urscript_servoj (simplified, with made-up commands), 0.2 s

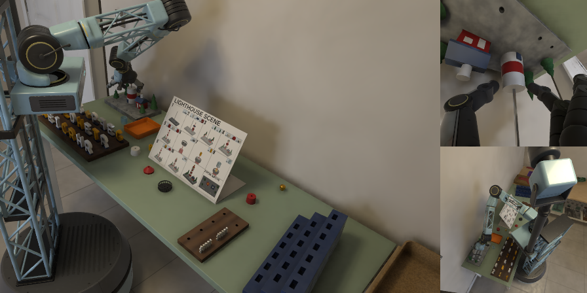R joints -13 75 55 123 -144 45 14, 361 589 113, 19 55 -81, -89 44 9, 58, tips 0 -42 176, 30 118 162, 0 40 178, -30 115 165. Torso joints 639. Base. Camera 331 -1312 951, 24 81 -54, 97 -24 8
servoj([-0.2268, 1.3110, 0.9519, 2.1527, -2.5130, 0.7867, 0.2488])
rq_move(157)
set_thumb([0.000, -0.042, 0.176])
set_index([0.030, 0.118, 0.162])
set_middle([0.000, 0.040, 0.178])
set_ring([-0.030, 0.115, 0.165])
set_torso([0.639])
set_base([0.000, 0.000, 0.0000])

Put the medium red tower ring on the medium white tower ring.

servoj([-0.1917, 1.2874, 0.9839, 2.2303, -2.4963, 0.8769, 0.3226])
set_index([0.030, 0.124, 0.158])
set_ring([-0.030, 0.120, 0.161])
set_base([0.000, 0.000, -0.0001])
